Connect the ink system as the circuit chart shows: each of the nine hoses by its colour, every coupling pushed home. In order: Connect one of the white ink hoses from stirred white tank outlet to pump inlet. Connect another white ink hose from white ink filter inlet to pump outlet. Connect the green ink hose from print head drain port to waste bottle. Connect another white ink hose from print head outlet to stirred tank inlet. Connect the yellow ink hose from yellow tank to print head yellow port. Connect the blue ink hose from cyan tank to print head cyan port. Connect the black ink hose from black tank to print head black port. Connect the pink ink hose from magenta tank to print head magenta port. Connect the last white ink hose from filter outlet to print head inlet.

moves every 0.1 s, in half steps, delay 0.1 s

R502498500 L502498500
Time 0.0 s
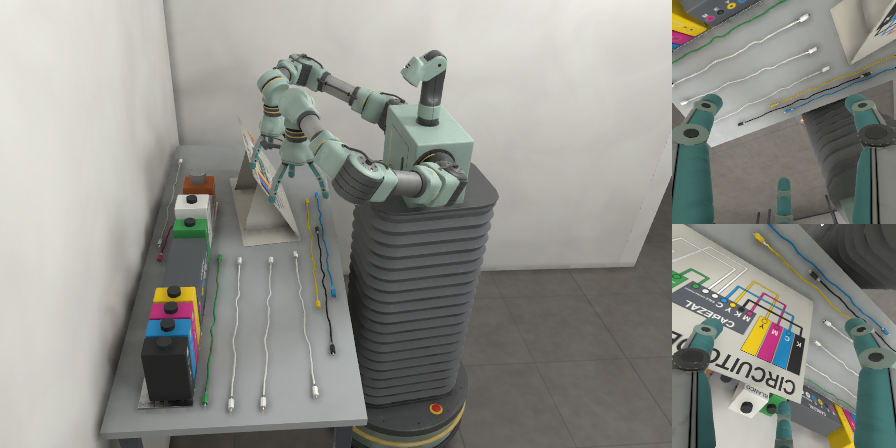C535 R461727667500600500522500403142t500418647i571541647m429541647e479679735 L483709590500600500478500598142t500582647i571459647m429459647e521668534

R502492500 L502494500
R502480500e499484496 L504482501e498484502
R504464501e499466496 L504464501e498468502
R504444499e499450496 L504444501e500450502
R504438499e499446496 L504436501e499444504
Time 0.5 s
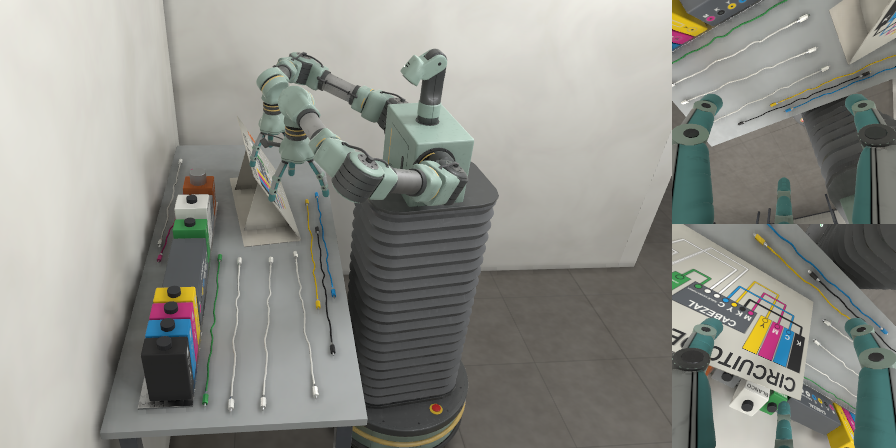C535 R461723667500600500522500402142t500418647i571541647m429541647e479674735 L483706591500600500478500598142t500582647i571459647m429459647e521663534

R504440499e499448496 L502440498e499446504
R502446500e499452496 L502446498e498450502
R502450500e496452497 L502452498e496454501
R502448500e496450497 L502448500e496450501
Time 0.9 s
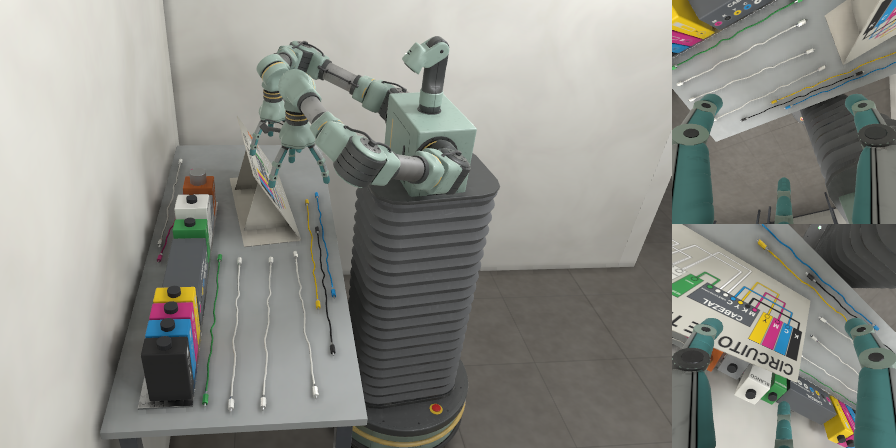C535 R461713667500600500522500402142t500418647i571541647m429541647e480665734 L483696590500600500478500598142t500582647i571459647m429459647e522654534

R502444500e498446498 L502444500e496448501
R504444501e498448498 L504444501e498448502
R504452501e496454497 L504452501e496454501
R504466499e496466497 L504466501e494466499
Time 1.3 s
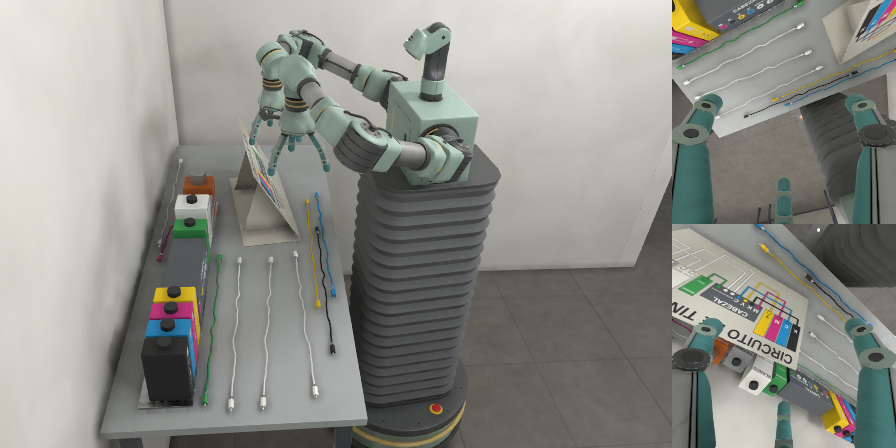C535 R461704667500600500522500402142t500418647i571541647m429541647e480656735 L483687591500600500478500598142t500582647i571459647m429459647e522645534

hold
hold
R502500500
hold
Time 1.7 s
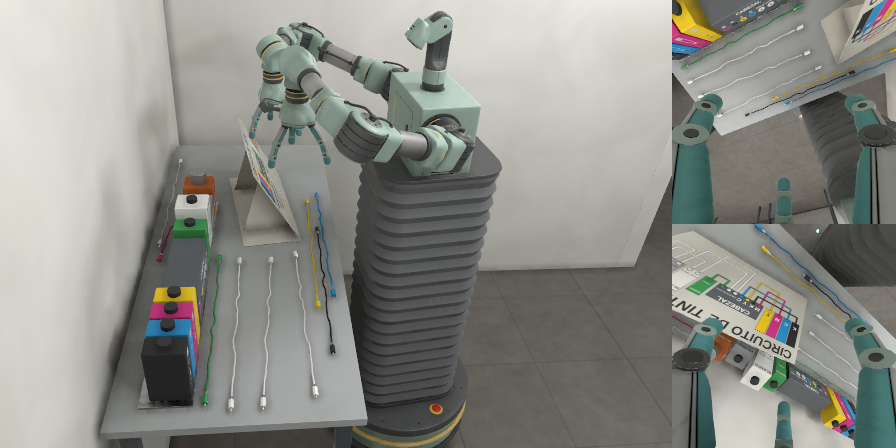C535 R461702667500600500522500403142t500418647i571541647m429541647e479653735 L483684591500600500478500598142t500582647i571459647m429459647e521642534

hold
hold
hold
L504498501
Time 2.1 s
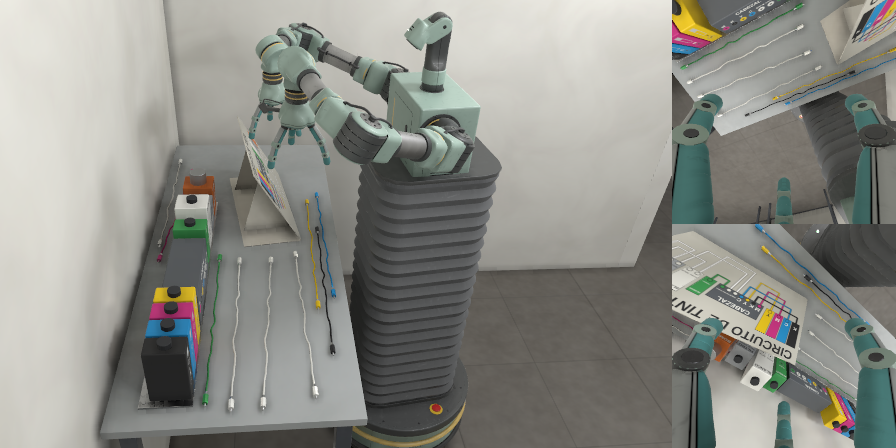C535 R461702667500600500522500402142t500418647i571541647m429541647e479653735 L483684591500600500478500598142t500582647i571459647m429459647e521642534

L504498503502502500500
L505500505504506499500e500502498
L506500509508508500500e502498498
L508502512511510498500e505496497
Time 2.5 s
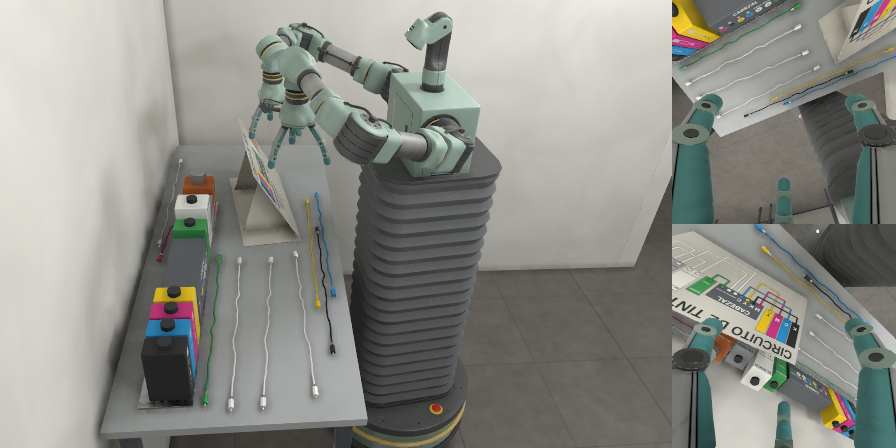C535 R461702667500600500522500402142t500418647i571541647m429541647e479653735 L483684592501600503481497598142t500582647i571459647m429459647e521642534

L509502516513512498500e507498493
L512502521516514499500e507498493
L513502525518516500500e507498493
L515502529523516498500e510498492
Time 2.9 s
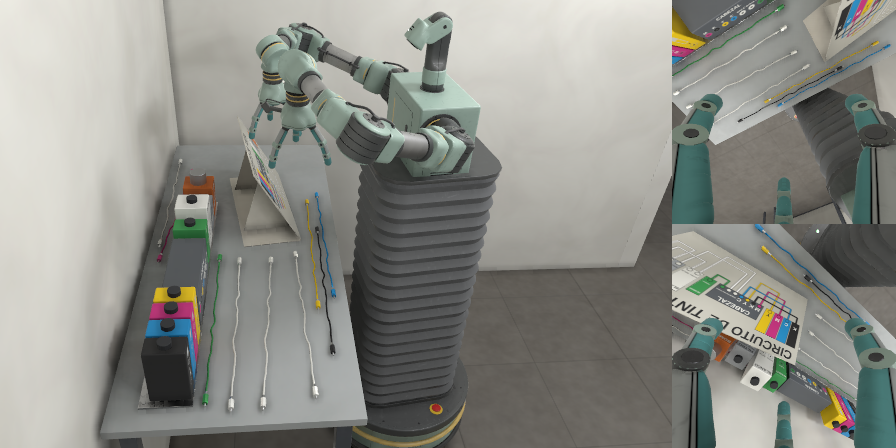C535 R461702667500600500522500402142t500418647i571541647m429541647e479653735 L485685595502599511488490599142t500582647i571459647m429459647e523642532

L516500534527518497500e510500490
L517498540531518498500e513500488
L517494546535516499500e513498488
L519488551539514498500e515498487
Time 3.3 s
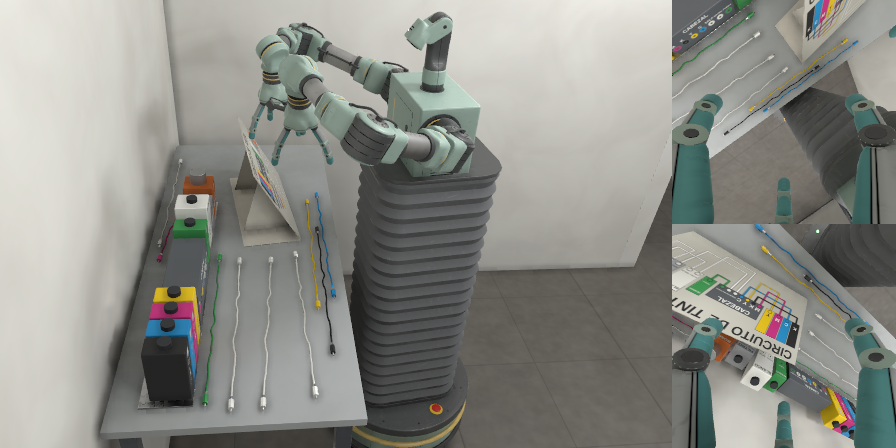C535 R461701667500600500522500402142t500418647i571541647m429541647e479653735 L487685603505595529499471596142t500582647i571459647m429459647e525641531

L520482555545512499500e517498485
L517476558549508500500e517500485
L513468560551504500500e520500483
L509460559555498501500e520502483
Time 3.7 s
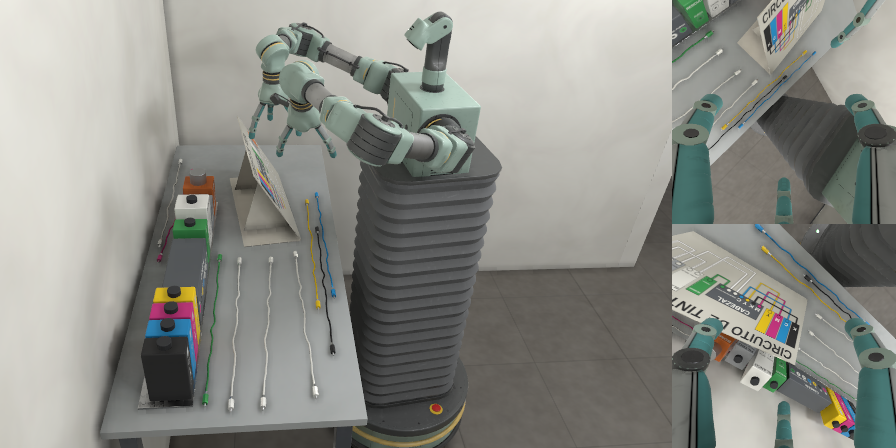C535 R461702667500600500522500402142t500418647i571541647m429541647e479653735 L490682613508586551503448586142t500582647i571459647m429459647e529640528

L503450558557492501500e520504482
L493442554559486501500e522502482
L482434547559480500500e522502482
L470430539561472500500e522502482
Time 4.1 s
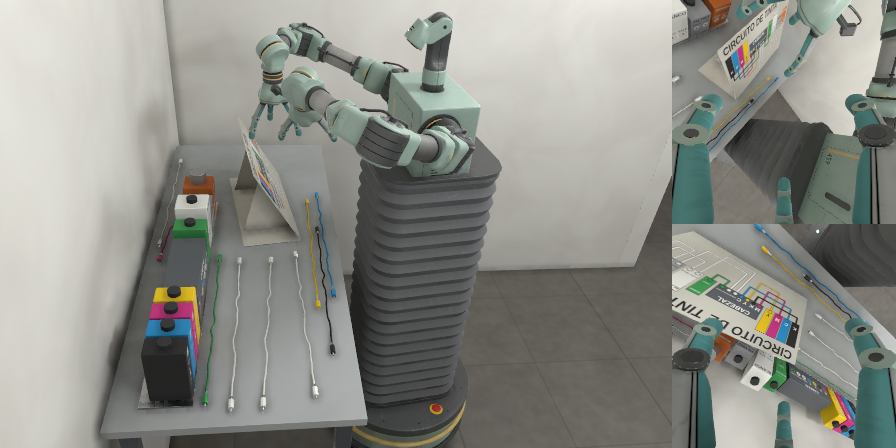C535 R461702667500600500522500402142t500418647i571541647m429541647e479653735 L488671624502560580497420561142t500582647i571459647m429459647e533640525

L458426526559466500500e524504480
L443424511557458499500e524504480
L430428492555450499500e524506480
L420436474552444496500e526506481
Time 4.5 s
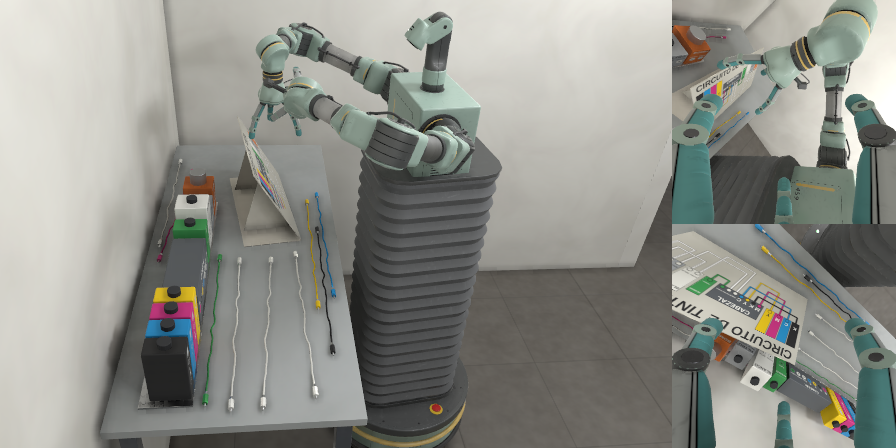C535 R461702667500600500522500402142t500418647i571541647m429541647e479653735 L479659626484535592487406533142t500582647i571459647m429459647e538639521

L411446454546438493500e527508479
L407460435541432490500e526508481
L405476416535428487500e526508481
L408496398528426483500
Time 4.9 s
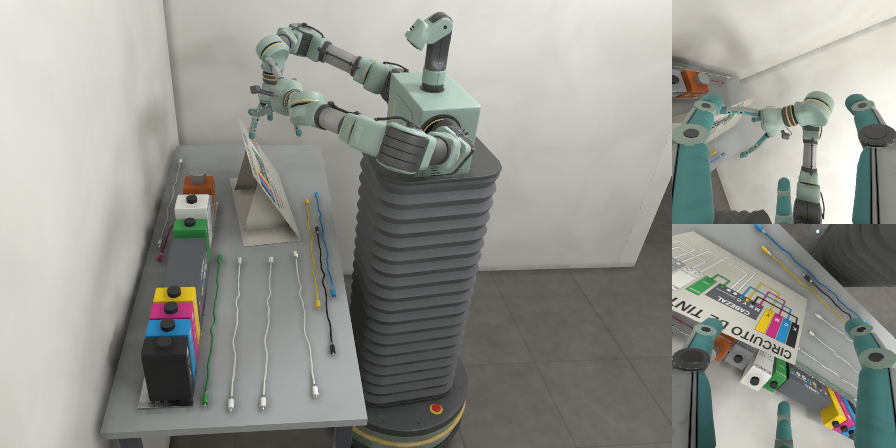C535 R461701667500600500522500402142t500418647i571541647m429541647e479653735 L462651616451513586475403501142t500582647i571459647m429459647e543640518

L415516383522424480500
L426536371515424476500e524508484
L441554364512426472500e524510484
L457570357505428466500e524510484
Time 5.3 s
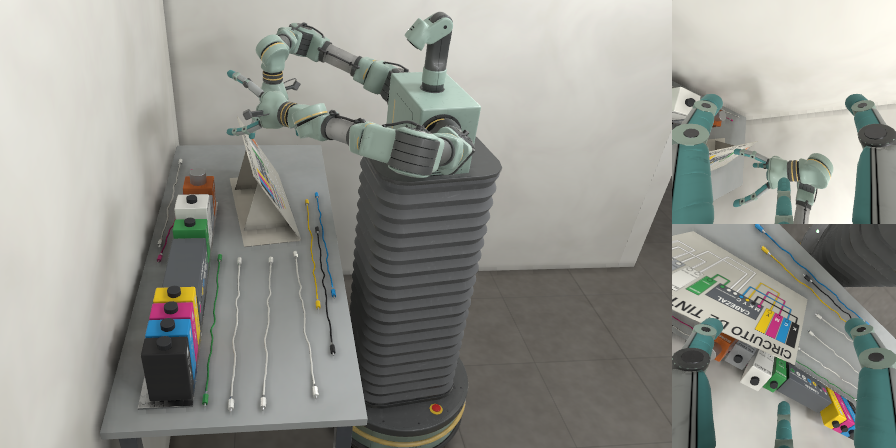C535 R461701667500600500522500402142t500418647i571541647m429541647e479653735 L447656594420514558468408477142t500582647i571459647m429459647e548641515

L477584359501430464500e523508486
L497594361496434460500e521508488
L516600369492440456500e520504490
L533604376491446453500e518504491
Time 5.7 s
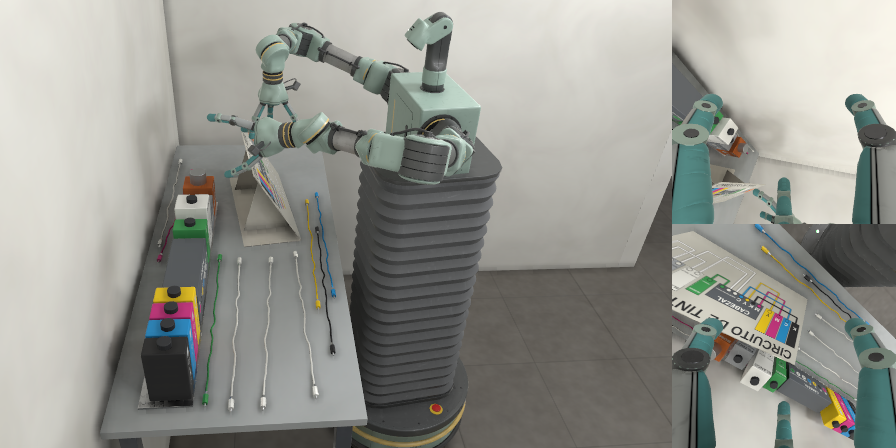C535 R461701667500600500522500402142t500418647i571541647m429541647e479653735 L444672569409534524459416463142t500582647i571459647m429459647e553643512

L549602385489450453500e518502493
L561600396487456453500e516504493
L571592408487460453500e513504494
L577586421487466453500e511500496
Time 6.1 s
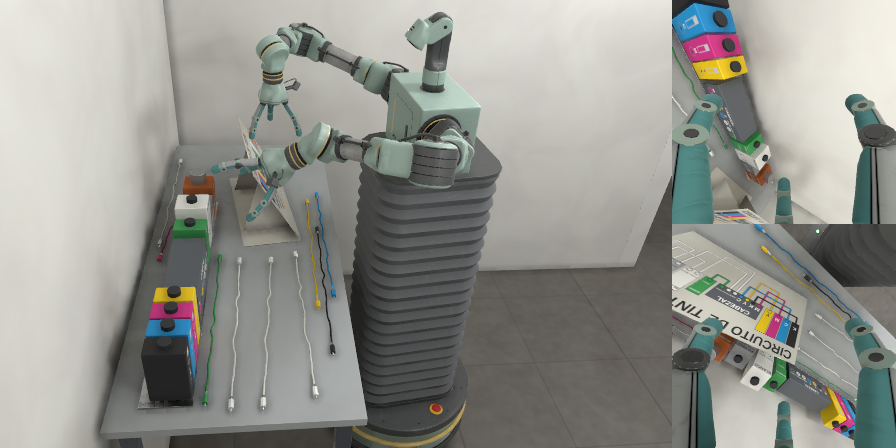C535 R461701667500600500522500402142t500418647i571541647m429541647e479653735 L455693547421561495447428455142t500582647i571459647m429459647e558644510

L581576432489472453500e509504496
L581568443489476455500e507502497
L579558452490480459500e507504495
L575550462491484464500e504502499
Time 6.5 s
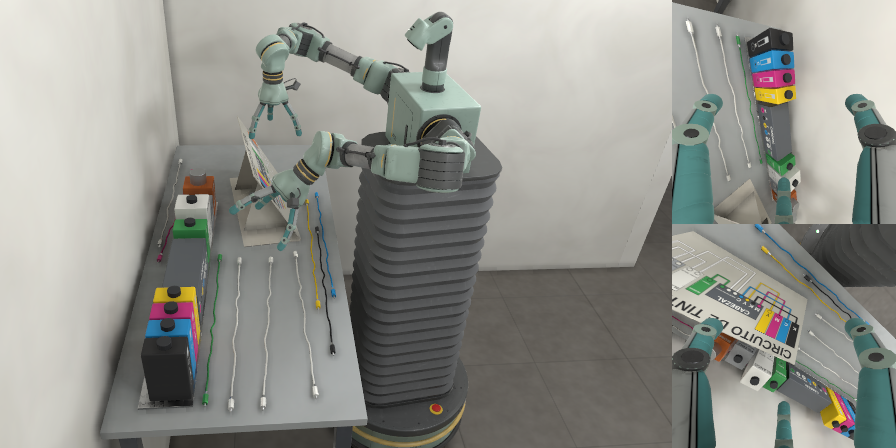C535 R461701667500600500522500402142t500418647i571541647m429541647e479653735 L469706536441578481437440451142t500582647i571459647m429459647e561645509

L569542469492488466500e502502498
L562534474494490470500e502498500
L555526480495492475500
L546520485496494479500
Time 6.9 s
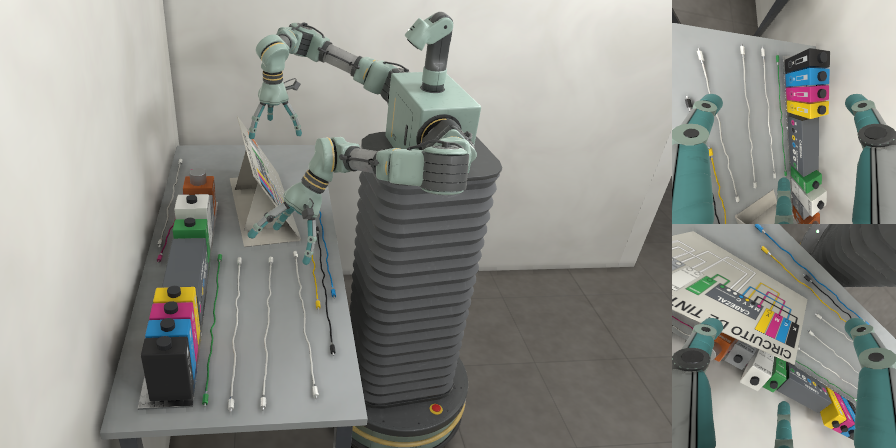C535 R461701667500600500522500402142t500418647i571541647m429541647e479653735 L479712532455586475431449449142t500582647i571459647m429459647e563645508

L535514491497496483500e498506498
L524508494498498489500e496504499
L515504499499498494500e494504501
hold
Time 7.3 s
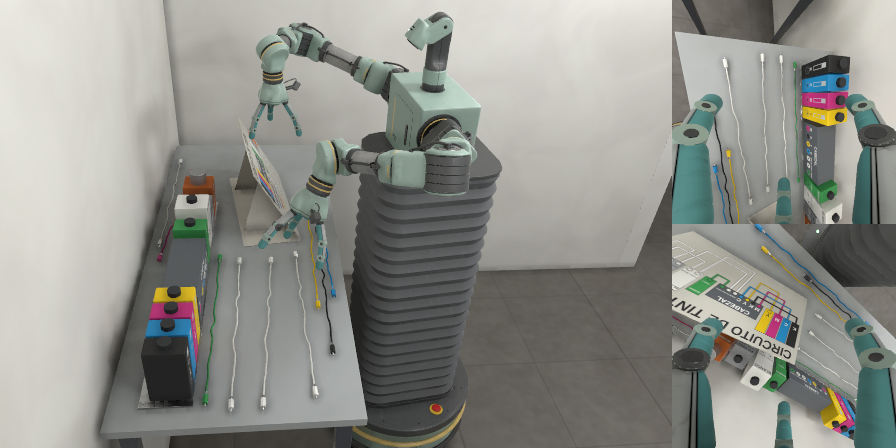C535 R461701667500600500522500402142t500418647i571541647m429541647e479653735 L484714530462589474428454448142t500582647i571459647m429459647e563646508

hold
L502496502
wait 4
L504494503
hold
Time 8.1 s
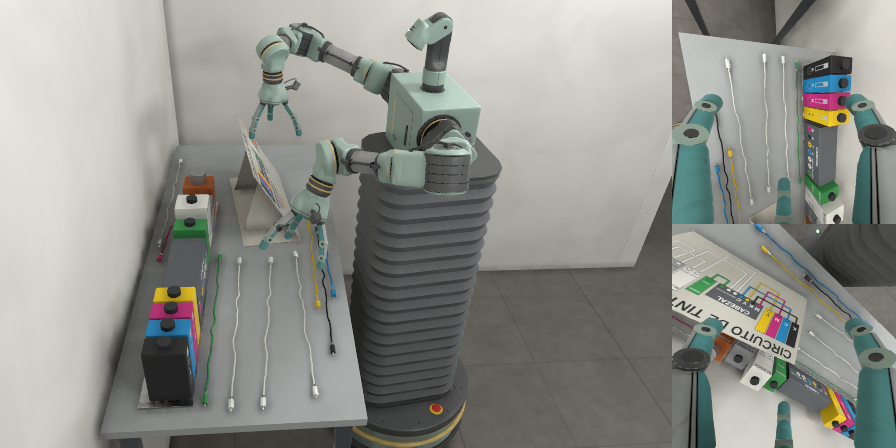C535 R461701667500600500522500402142t500418647i571541647m429541647e479653735 L484714530463589473428454448142t500582647i571459647m429459647e563646508

hold
L504496503
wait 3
R504498501498496500500
R506500499496492499500
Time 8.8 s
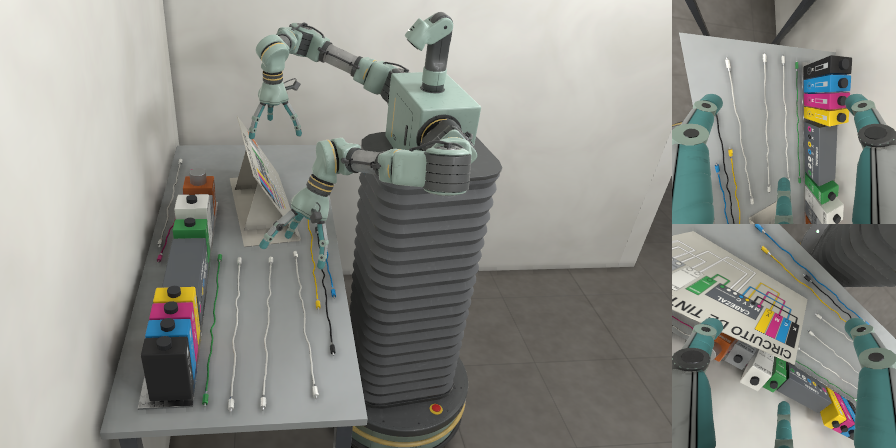C535 R461701667500600500522500402142t500418647i571541647m429541647e479653735 L484714530463589473428454448142t500582647i571459647m429459647e563646508

R509500496495484497500e500500500
R512502492493476496500e502496502
R514502489489468496500e503494505
R519502485485462495500e504498509
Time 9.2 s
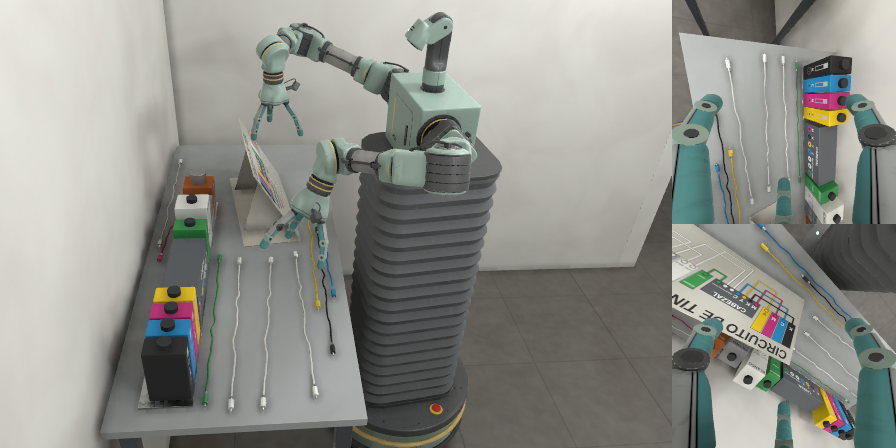C535 R463702666502600497532496405142t500418647i571541647m429541647e480653735 L484714530463589473428454448142t500582647i571459647m429459647e563646508

R524502482481454494500e504500509
R527500477475448493500e506500511
R532498472471442494500e507498514
R535494468464440495500e509498516
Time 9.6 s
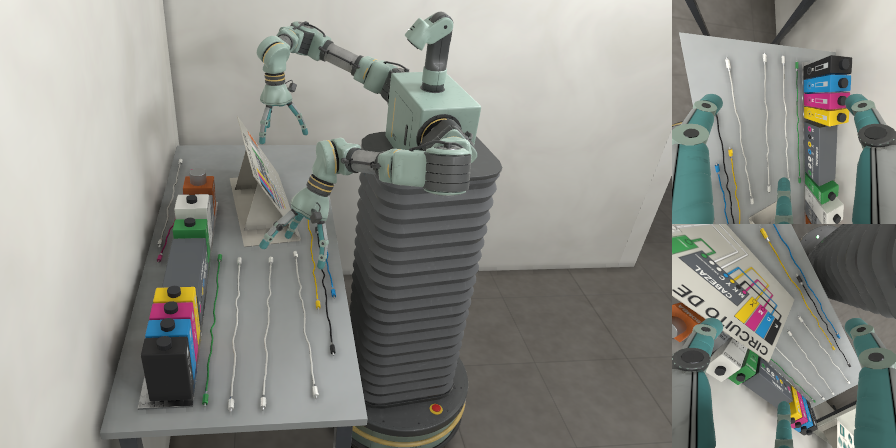C535 R466703662508599486556484419142t500418647i571541647m429541647e481652738 L484714530463589473428454448142t500582647i571459647m429459647e563646508

R538492465460436496500e509498516
R541486459453436499500e511500518
R542480455447436502500e512500521
R540472451440438506500e514500523
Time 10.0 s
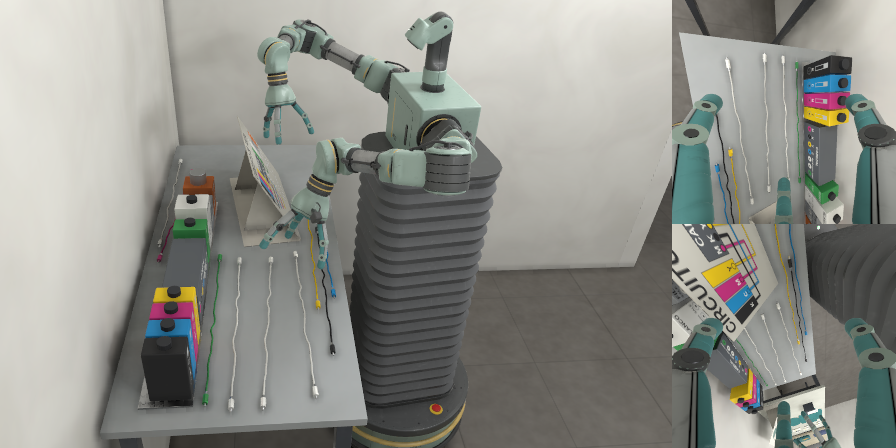C535 R473701655518593468581467451142t500418647i571541647m429541647e483652741 L484714530463589473428454448142t500582647i571459647m429459647e563646508

R537462448435440511500e514500523
R533454447429446517500e515500525
R527446448426454522500e517498526
R516438450423462528500e517500526
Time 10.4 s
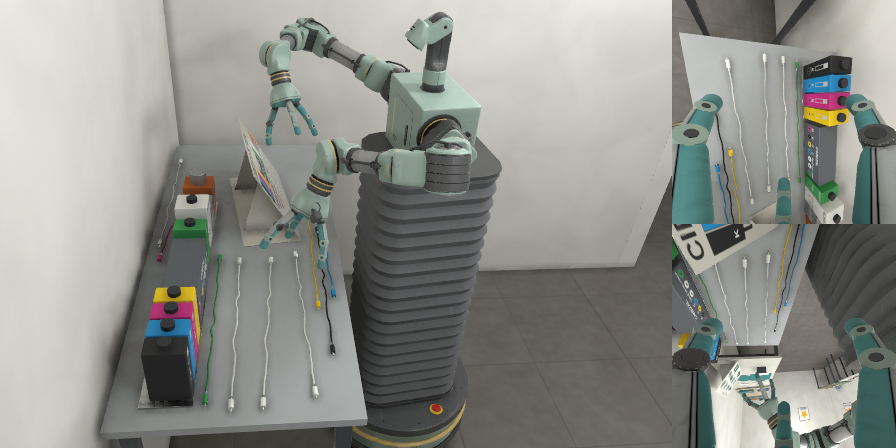C535 R479695645528577443593463496142t500418647i571541647m429541647e486651746 L484714530463589473428454448142t500582647i571459647m429459647e563646508

R503432454422472535500e519502528
R488428459425482540500e517506528
R472426466428496547500e519506528
R456426475433506550500e517506526
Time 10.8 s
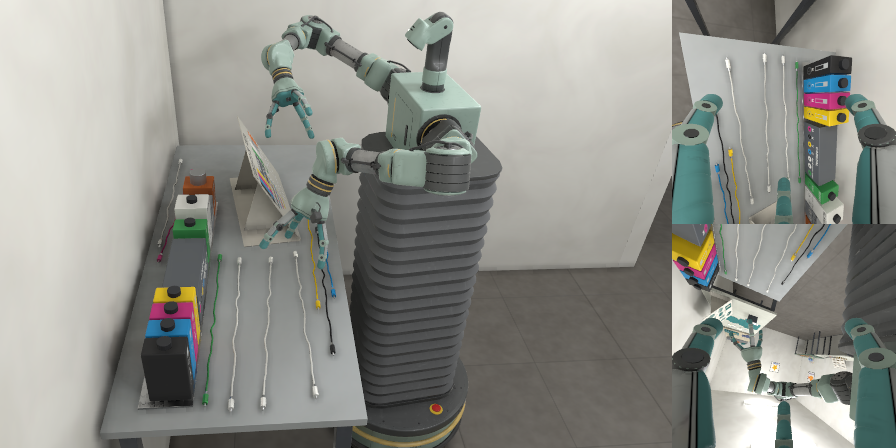C535 R479683636526552419596488523142t500418647i571541647m429541647e489651750 L484714530463589473428454448142t500582647i571459647m429459647e563646508

R442432486439518553500e519506526
R427438500448528557500e519506526
R414452513460538557500e519508526
R407464528472544558500e519508526
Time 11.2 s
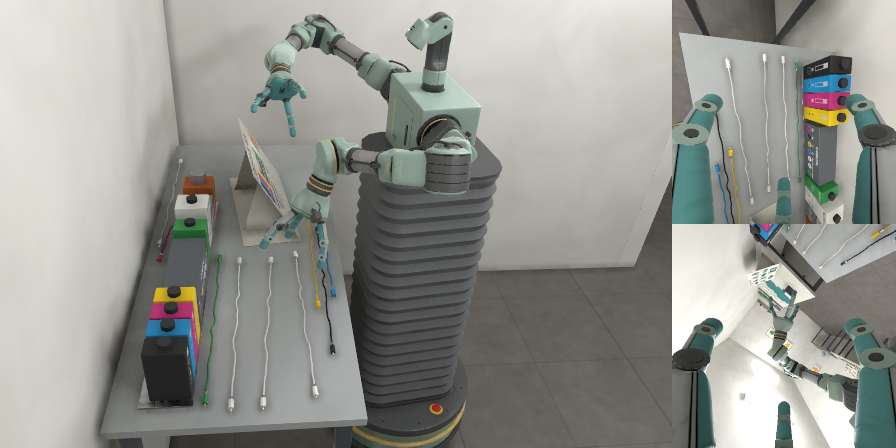C535 R468671633505525403596526511142t500418647i571541647m429541647e493651755 L484714530463589473428454448142t500582647i571459647m429459647e563646508

R402480544485550556500e520508524
R399496555497554555500
R403512568511556549500e520512524
R409526578522554545500e518508520
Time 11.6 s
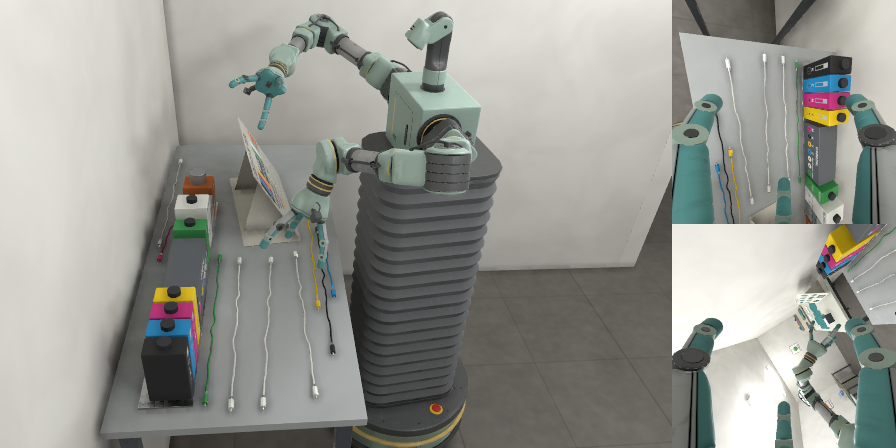C535 R447668641466513407578558479142t500418647i571541647m429541647e497653760 L484714531463589473428454448142t500582647i571459647m429459647e563646508

R418540586533552537500e518506520
R429550590542548533500e517504518
R441558592548544524500e515508517
R455566593553538519500e515506517
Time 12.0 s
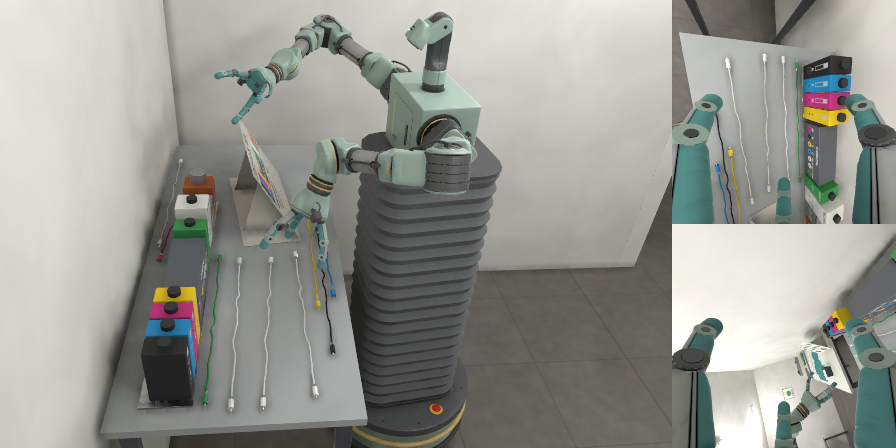C535 R434675655440520422559576474142t500418647i571541647m429541647e501654764 L484714531463589473428454448142t500582647i571459647m429459647e563646508

R467568593555532513500e514504513
R480568590555526509500e512502511
R490566584552520504500e511502508
R499562575551516500500e509502508
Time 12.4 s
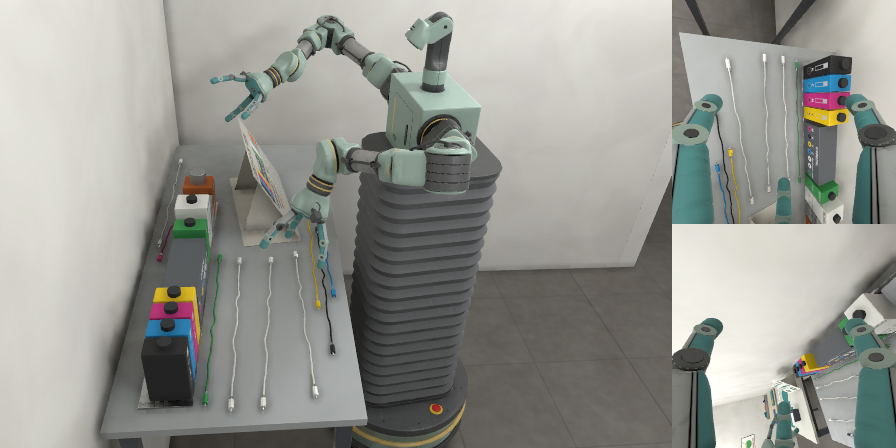C535 R428688671426536443549586490142t500418647i571541647m429541647e504655767 L484714531463589473428454448142t500582647i571459647m429459647e563646508

R505554568547512497500e507500505
R508548561542508496500e505506505
R510540551536504495500e505502505
R512534543530502494500e502502500
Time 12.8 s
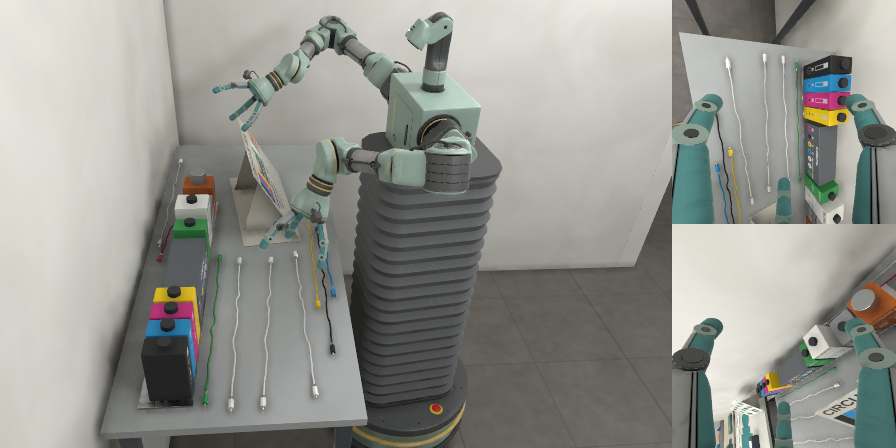C535 R428699684423551461551585512142t500418647i571541647m429541647e506656769 L484714531463589473428454448142t500582647i571459647m429459647e563646508

R512526533524502494500e500496498
R509518524517502495500e498500498
R506508513511500498500
hold
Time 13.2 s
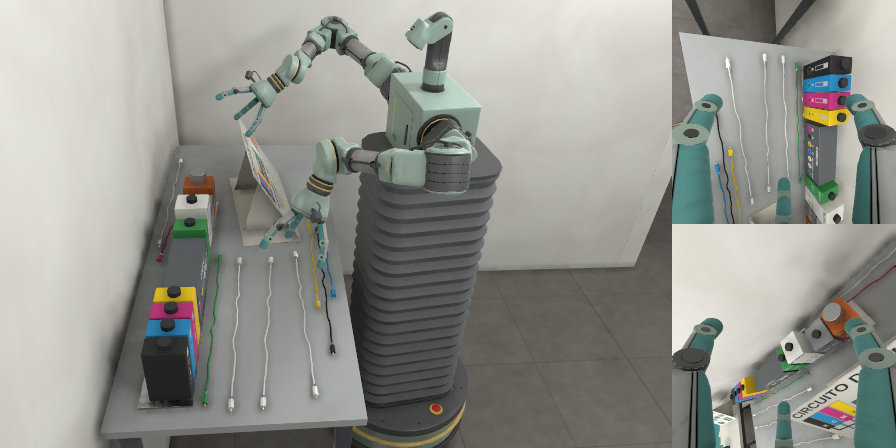C535 R430703689424557468553582521142t500418647i571541647m429541647e507656769 L484714531463589473428454448142t500582647i571459647m429459647e563646508

hold
R504498501
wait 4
R504496501
R504494501
hold
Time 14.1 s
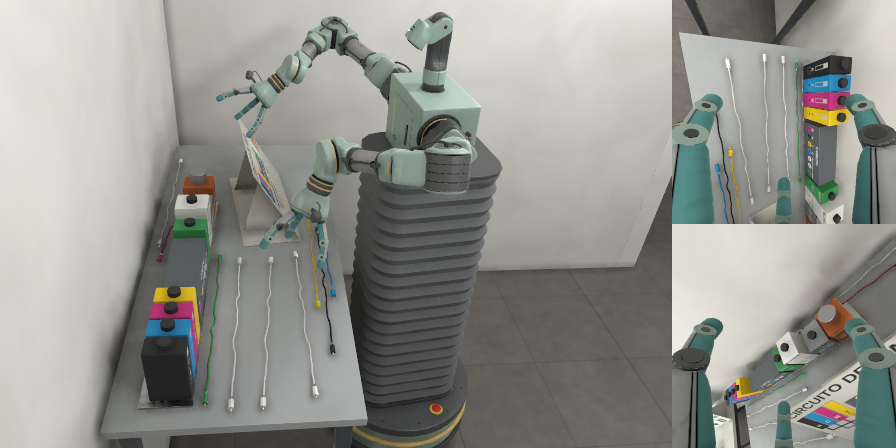C535 R430703689424558469553582522142t500418647i571541647m429541647e507656769 L484714531463589473428454448142t500582647i571459647m429459647e563646508

hold
hold
R503502474503502486500t500502500i499499500m501499500e467484469
R503508445508502471500t500510500i491495500m509495500e442462442
